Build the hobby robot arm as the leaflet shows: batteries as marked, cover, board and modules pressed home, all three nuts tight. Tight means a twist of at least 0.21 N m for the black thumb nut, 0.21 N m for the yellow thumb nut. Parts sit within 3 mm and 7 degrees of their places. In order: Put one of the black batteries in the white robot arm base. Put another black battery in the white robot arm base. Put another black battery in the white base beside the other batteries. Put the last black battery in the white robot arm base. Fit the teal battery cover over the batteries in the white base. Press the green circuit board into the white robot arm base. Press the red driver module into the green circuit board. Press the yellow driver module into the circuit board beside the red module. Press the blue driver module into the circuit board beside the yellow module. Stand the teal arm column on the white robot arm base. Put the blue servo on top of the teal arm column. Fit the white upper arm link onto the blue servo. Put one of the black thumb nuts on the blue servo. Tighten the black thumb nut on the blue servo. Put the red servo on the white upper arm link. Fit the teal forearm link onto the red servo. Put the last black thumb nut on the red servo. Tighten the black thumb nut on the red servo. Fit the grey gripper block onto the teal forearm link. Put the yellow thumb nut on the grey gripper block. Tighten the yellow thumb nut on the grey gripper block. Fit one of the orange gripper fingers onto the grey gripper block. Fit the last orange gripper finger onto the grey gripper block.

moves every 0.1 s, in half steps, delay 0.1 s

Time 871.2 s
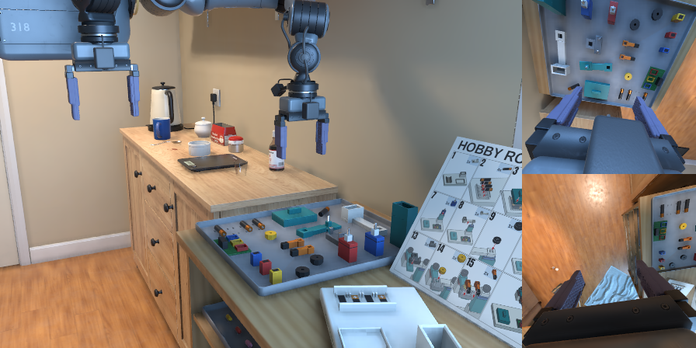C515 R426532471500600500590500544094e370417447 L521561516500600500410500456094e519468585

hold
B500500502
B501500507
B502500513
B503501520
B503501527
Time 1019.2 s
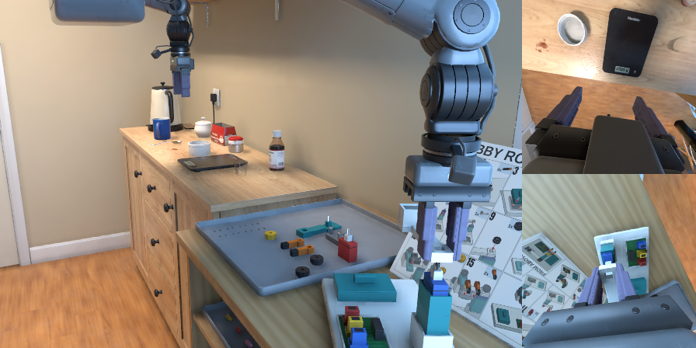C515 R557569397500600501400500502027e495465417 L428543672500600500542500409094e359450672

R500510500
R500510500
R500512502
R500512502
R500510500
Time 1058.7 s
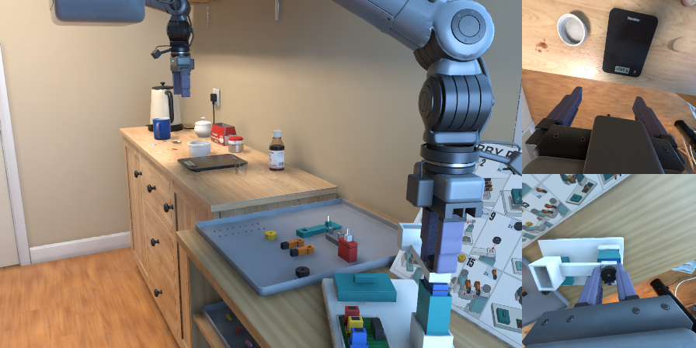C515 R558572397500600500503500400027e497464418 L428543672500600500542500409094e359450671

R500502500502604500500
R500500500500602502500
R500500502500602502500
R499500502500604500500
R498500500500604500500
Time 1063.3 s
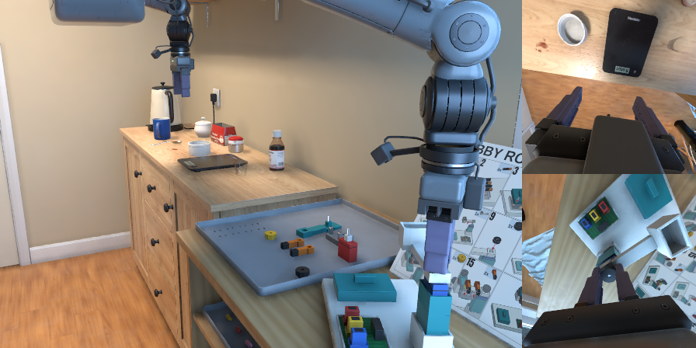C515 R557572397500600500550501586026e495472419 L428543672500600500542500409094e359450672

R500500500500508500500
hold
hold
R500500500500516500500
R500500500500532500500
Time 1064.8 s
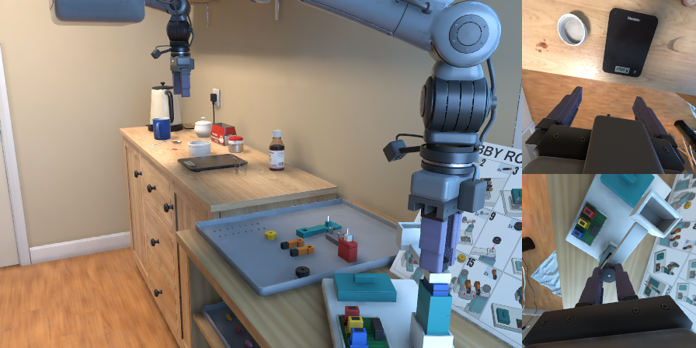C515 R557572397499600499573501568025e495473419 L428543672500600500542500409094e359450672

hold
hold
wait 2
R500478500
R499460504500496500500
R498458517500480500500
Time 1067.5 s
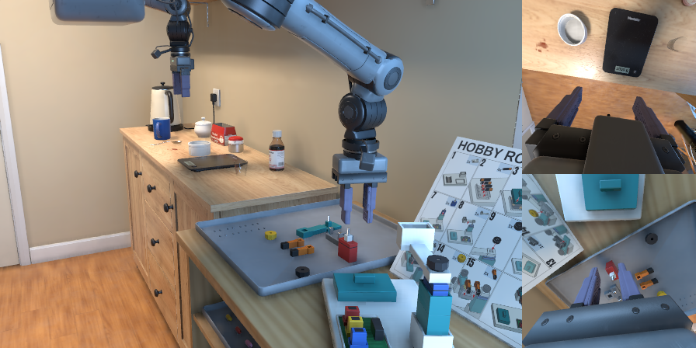C515 R545586474500600500402500481034e499482428 L428543672500600500542500409094e359450671

R495520532500468498500
R497510515500484498500
hold
hold
hold
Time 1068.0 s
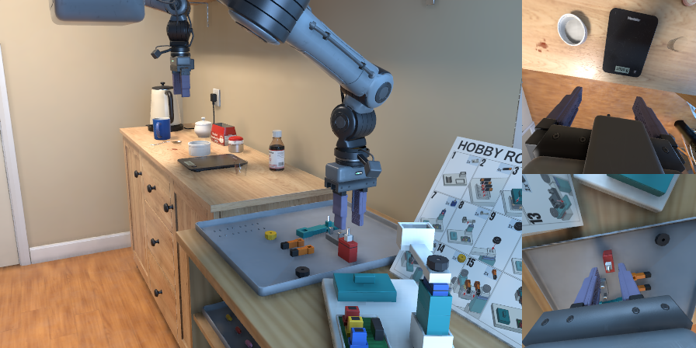C515 R543591482500600500411500455034e501486433 L428543672500600500542500409094e359450672

hold
R500514500502500501500
R500530502502502501500
R499538502
R499536502
R500532500
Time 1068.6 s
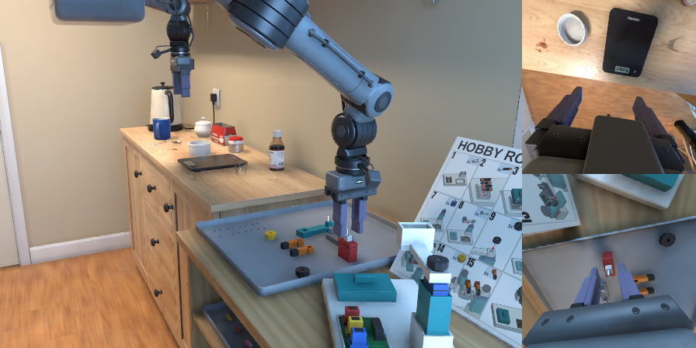C515 R543596482500600501410500456034e501488435 L428543672500600500542500409094e359450672

R500528498
R500516498
hold
hold
R502500500500500500466
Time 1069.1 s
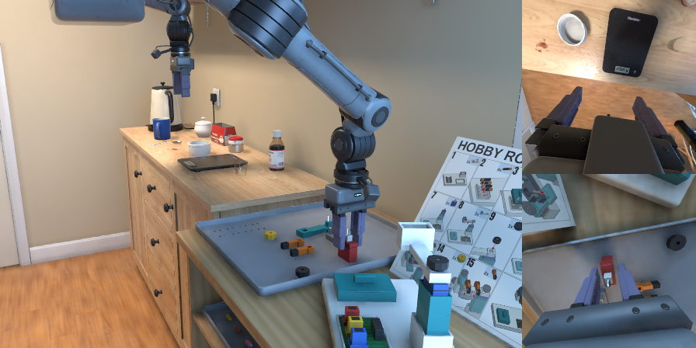C515 R543602482500600501410500456034e501491437 L428543672500600500542500409094e359450672

hold
hold
hold
hold
hold
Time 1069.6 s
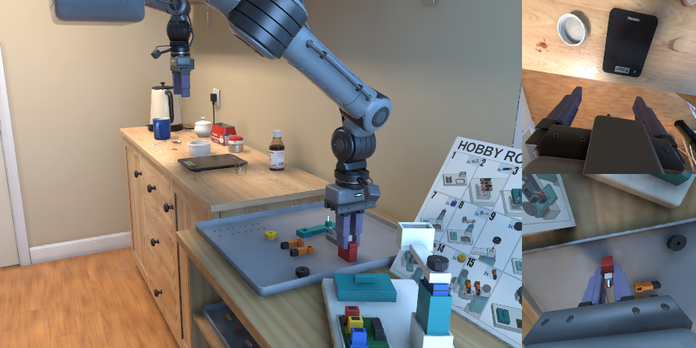C515 R543602482500600501410500456019e501491438 L428543672500600500542500409094e359450672

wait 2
R500478500
R501454496500506500500
R507440476500524500500
R510434456500544500500
R516434437500560500500
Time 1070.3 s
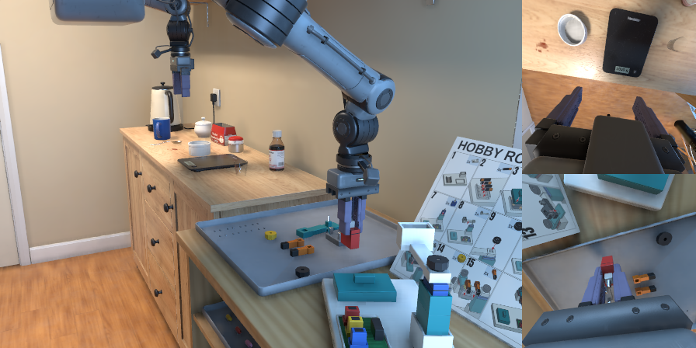C515 R544592479500600501405501468019e500487433 L428543672500600500542500409094e359449672

R520438427500572500500
R521440423500576500500
R521440423498576500500
R521440423498578500500
R521440423500578500500
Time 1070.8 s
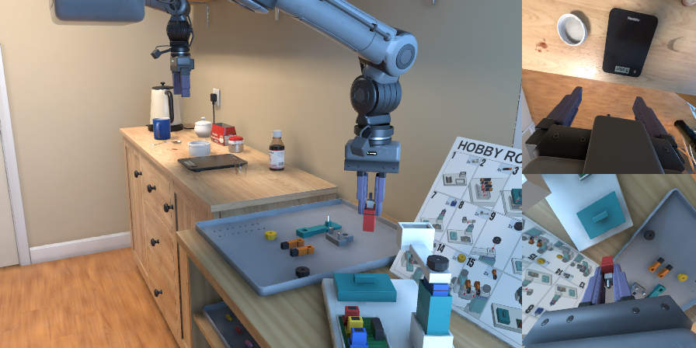C515 R549574458501600499407501536019e495476421 L428543672500600500542500409094e359449672

R519440424500576500500
R519440424500576498500
R521446425500576498500
R519454425500576500500
R518474430500572498500
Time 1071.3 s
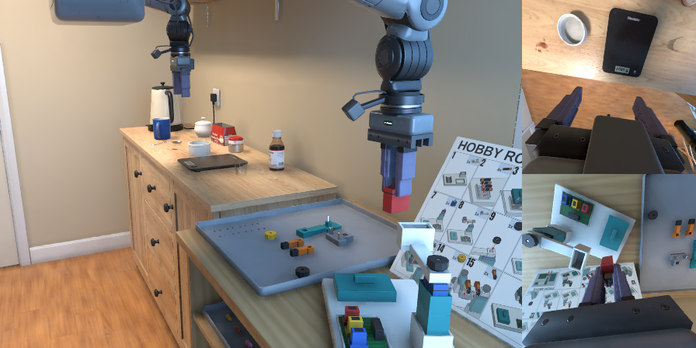C515 R555558437501600499455502589019e491465413 L428543672500600500542500409094e359449672

R517494434500564498500
R513504452502550500500
R509504469500534500500
R505502485498516499500
hold
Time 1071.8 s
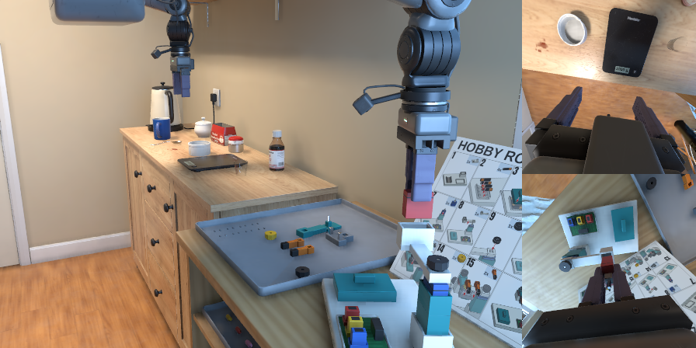C515 R558557424501600498502502600019e490464413 L428543672500600500542500409094e359449672

R500500498500500500500
hold
hold
hold
R500504502
R499508502e504498501
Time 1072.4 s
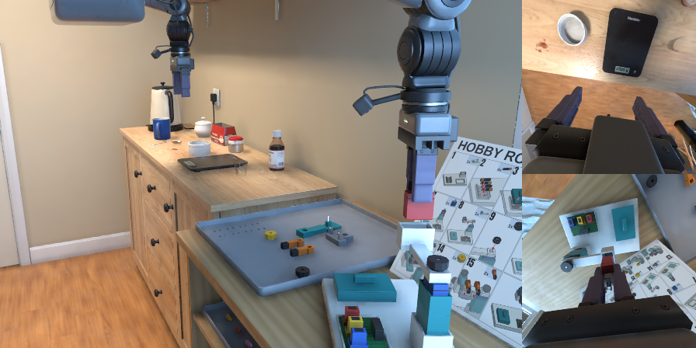C515 R558557423501600498502502600019e490464412 L428543672500600500542500409094e359449672

R498512500e504496501
R500510500
R500510500
R500512500
R500512500
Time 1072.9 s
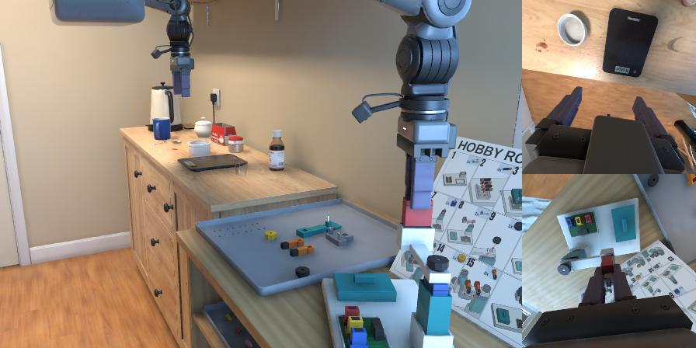C515 R558560423501600498502502600019e490464413 L428543672500600500542500409094e359450672

R500510500
R500510500
R500510500
R500510500
R500512498
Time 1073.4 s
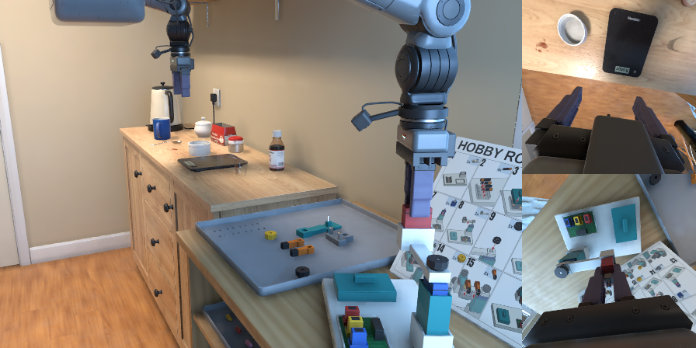C515 R558563424501600498502502600019e491465414 L428543672500600500542500409094e359450672

R500512500
R500510500
R500510500
R500512500
R500512500
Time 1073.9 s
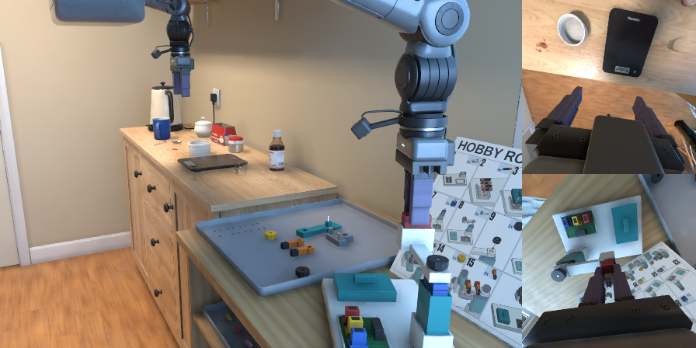C515 R558566423501600498502502600019e491467414 L428543672500600500542500409094e359450672

R500508500
hold
hold
R500502498500500500510
R500502498500500500508
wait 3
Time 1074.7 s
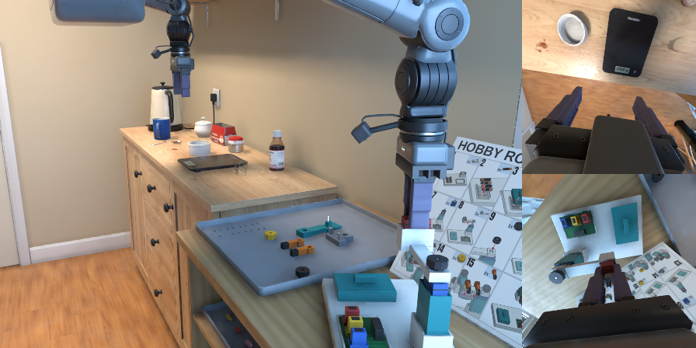C515 R558567423501600498503502600021e492468415 L428543672500600500542500409094e359450672

hold
hold
hold
R500478500
R500456502
R499440504500498500500
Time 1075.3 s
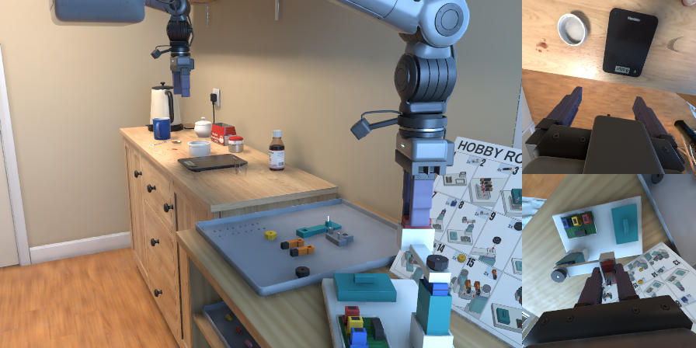C515 R558564423501600498503502600027e491467414 L428543672500600500542500409094e359450672

R494440516500496502515
R484458543500492502500
R474484572502486500500
R464518591502482501500
R460542600500482502500
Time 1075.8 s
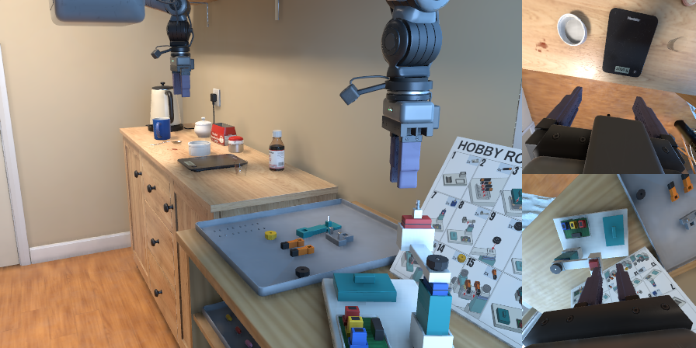C515 R554554435501600498494502600031e489461411 L428543672500600500542500409094e359450671

R459554604500482502500
R460556600502480500500
R462558598502480500500
R460558598500482502500
R462556600500482502500
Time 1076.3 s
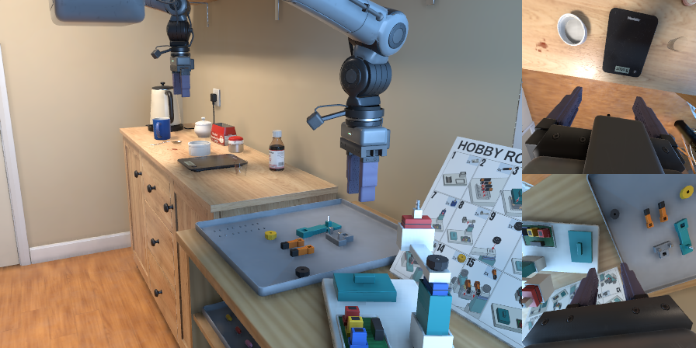C515 R543570463500600499476501597042e492471417 L428543672500600500542500409094e359450672

R462556600502480500500
R462558598502480500500
R460558600502482500500e518554557
R462558600500482500500e517552562
R464556597500480500500e514554567
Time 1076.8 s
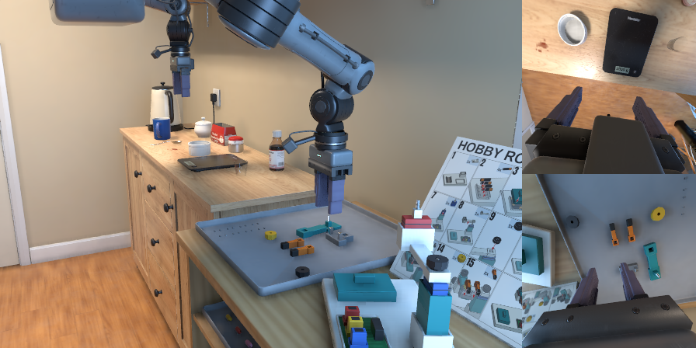C515 R532586491500600500459500591042e498487430 L428543672500600500542500409094e359450671

R465552593500482500500e510550566
R466548582500484500500
R474536564500488500500
R483524541500492500500
R493512520
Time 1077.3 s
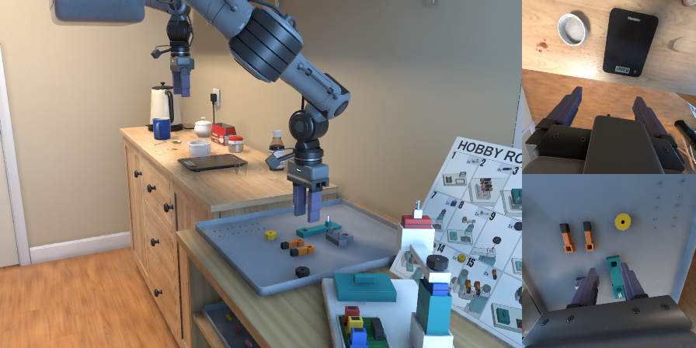C515 R524598513500600500446500584042e500500448 L428543672500600500542500409094e359450672

hold
hold
hold
R500512500
R500526500502500500500
R500532498
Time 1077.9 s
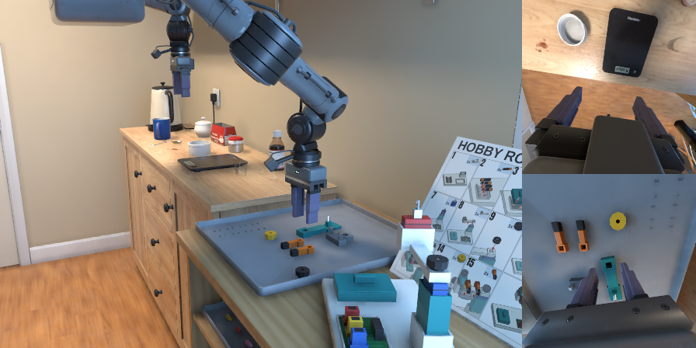C515 R524600514500600500445500583042e500502450 L428543672500600500542500409094e359450672

R500532498
R502528500
R500522502
R500512500
hold
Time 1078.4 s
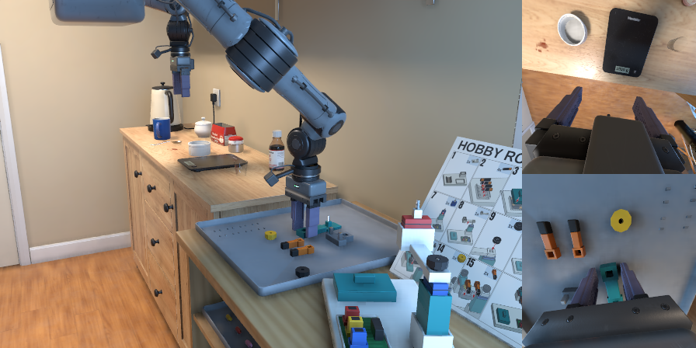C515 R524608514500600501445500583042e498505452 L428543672500600500542500409094e359450672

hold
R500500500500500500460
R500500500500500500460
R500500500500500500460
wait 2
R500500500500500500472
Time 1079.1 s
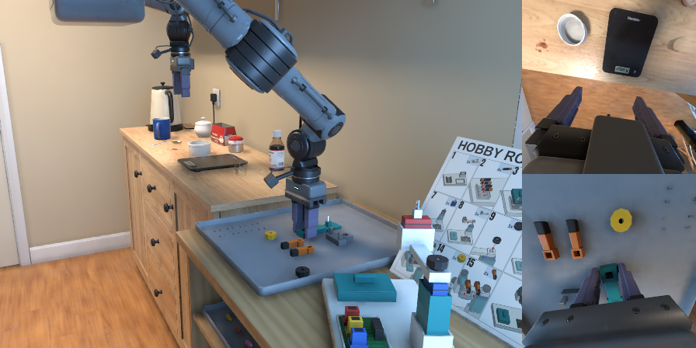C515 R524609514500600501445500584028e498505452 L428543672500600500542500409094e359450672

hold
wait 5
R500480500
R501456496500496500500
R512442472500478500500
R522440447500458500500
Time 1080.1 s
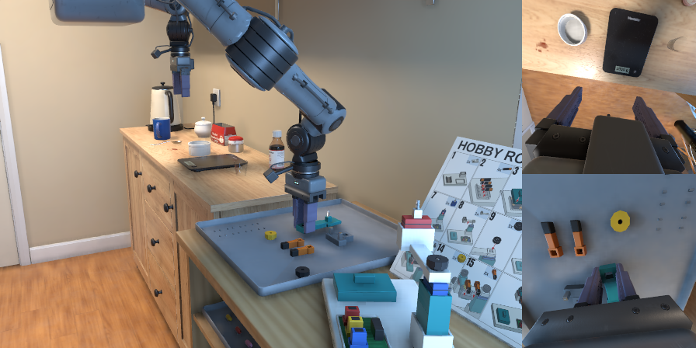C515 R523604514500600501444500583027e499503450 L428543672500600500542500409094e359450672

R531440425498440500500
R534444412498428500500
R535446407498424500500
R537446405499424502500
R539446404499424502500
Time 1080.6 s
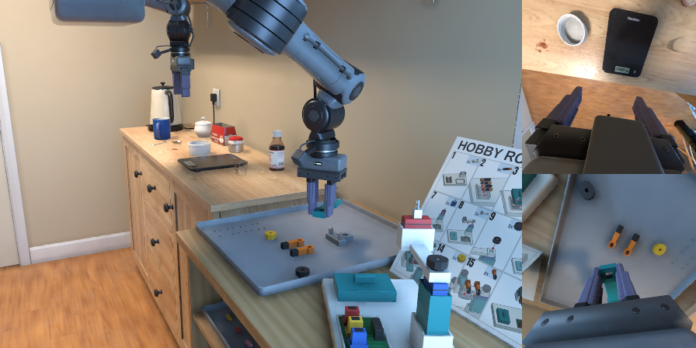C515 R531588493500600500408500539027e500488434 L428543672500600500542500409094e359449671

R537446405498424500500
R535448405498422500500
R537446407500422500500
R539446406500424502500
R539446404499424502500
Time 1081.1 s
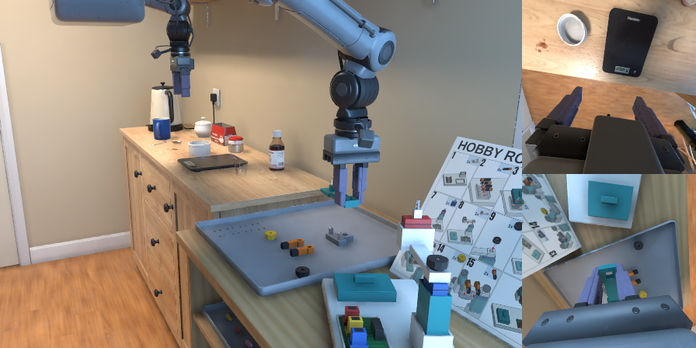C515 R541573467500600499406499466027e496472420 L428543672500600500542500409094e359449672

R537446405498422500500
R537446405498422500500
R535448407498426500500
R533454414499430502500
R529470425499438502500
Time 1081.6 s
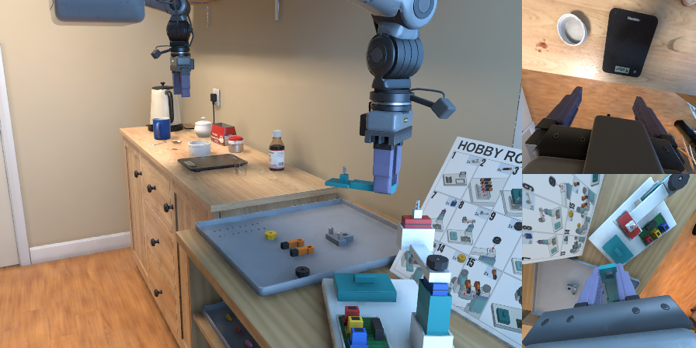C515 R551558440500600498452498412027e491461413 L428543672500600500542500409094e359449672

R527488440500448500500
R519498452500460500500
R514502464498470500500
R507502480498484500500
hold
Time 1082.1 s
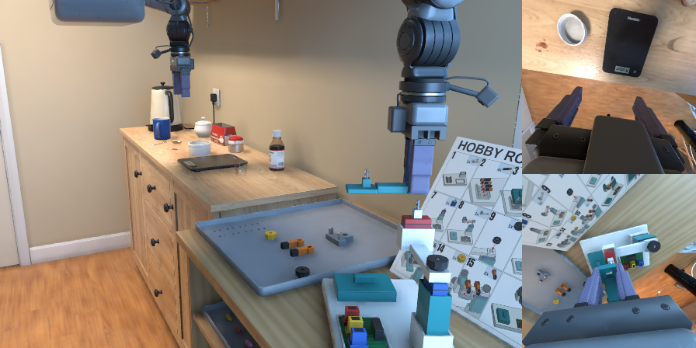C515 R558554424499600497495497400027e491460413 L428543672500600500542500409094e359450672

R500500500500498500500
hold
hold
hold
R500506502500502500500
R500510502
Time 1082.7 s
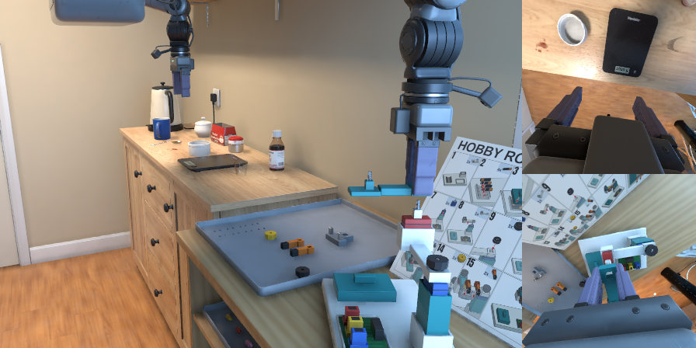C515 R558554424500600497498497400027e491460413 L428543672500600500542500409094e359450672

R500512502502502500500
R502510500
R502510500
R500510500
R498512500
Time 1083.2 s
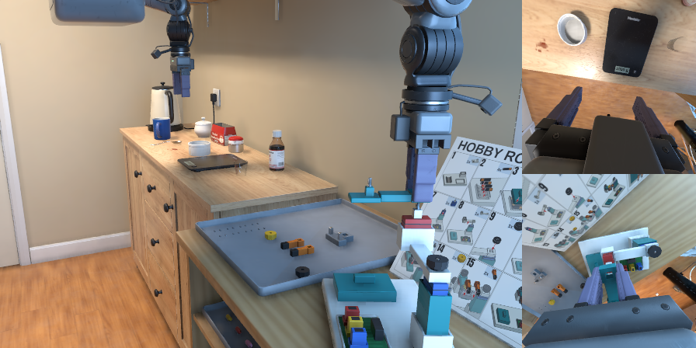C515 R558557424500600498496498400027e492461413 L428543672500600500542500409094e359450672

R500512500
R500510500
R500510500
R500512500
R500512500
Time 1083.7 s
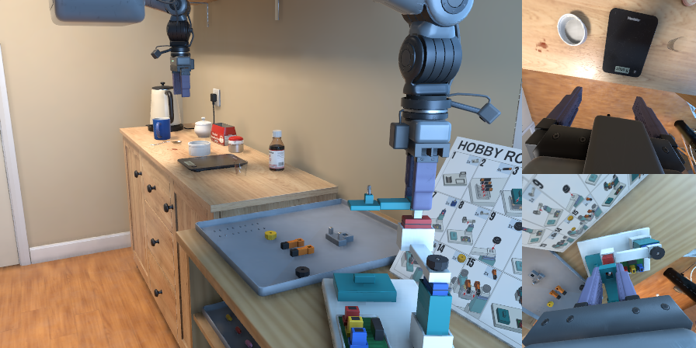C515 R558560424500600498496498400027e492462414 L428543672500600500542500409094e359450672

R500510500
R500510500
R500512500
R500510500e505498503
R500506500
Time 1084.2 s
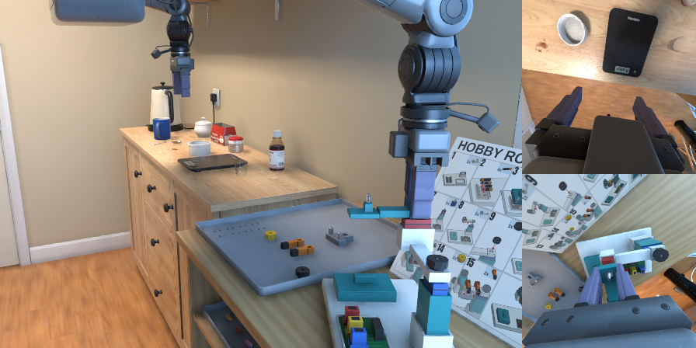C515 R558563424500600498496498400027e493463415 L428543672500600500542500409094e359450672

hold
hold
R500502500500500500510
R500502500500500500508
hold
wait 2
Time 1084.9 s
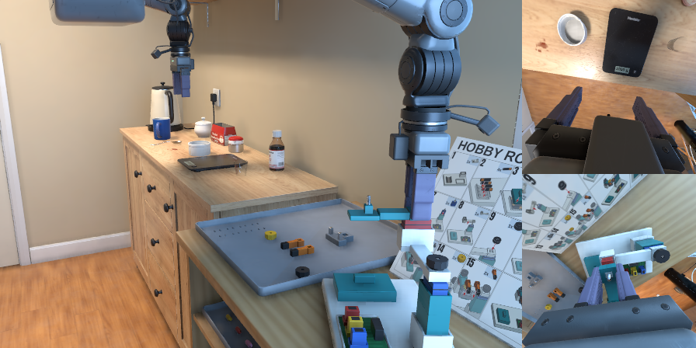C515 R558564424500600498496498400032e493463415 L428543672500600500542500409094e359450672

hold
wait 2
R500480500
R498460500
R491450506500504500500
R482454519500510500500
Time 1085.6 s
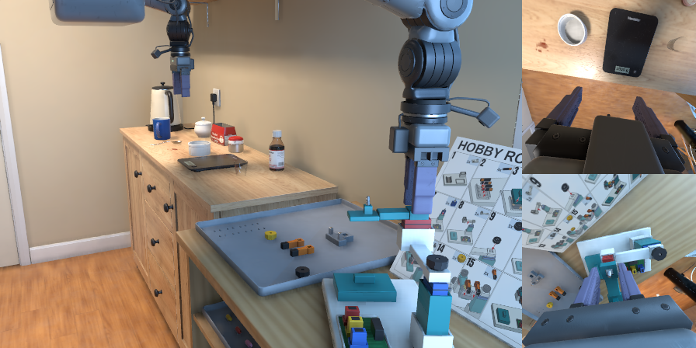C515 R558560424500600498496498400035e492461414 L428543672500600500542500409094e359450672

R461474536500518500500
R447498552500526500500
R441516555502528500500
R447524552502526500500
R456532539502522500500
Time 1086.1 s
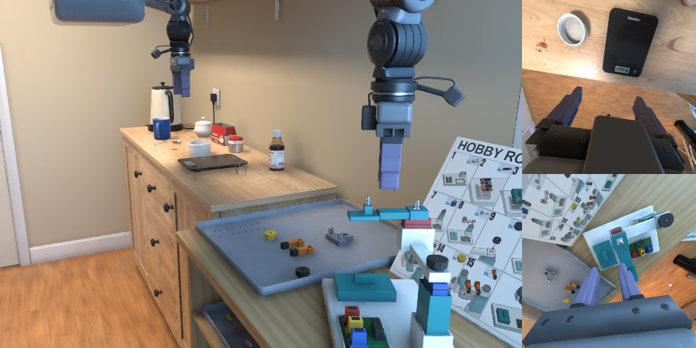C515 R547555434500600498478498403035e486456409 L428543672500600500542500409094e359450672

R467542533502518500500
R463558536502518501500
R457572543502520501500
R452582547502524500500
R450586547502526500500
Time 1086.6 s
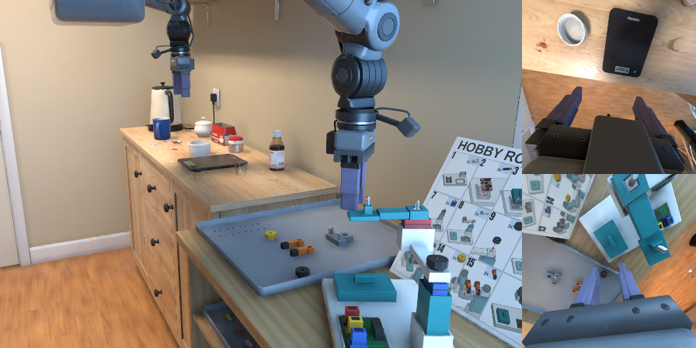C515 R536569445500600499459499409035e487459409 L428543672500600500542500409094e359450671

R450586547502524500500
R452584547500524500500
R455580542500522500500
R461572536500518498500e512542524
R471554525500514498500
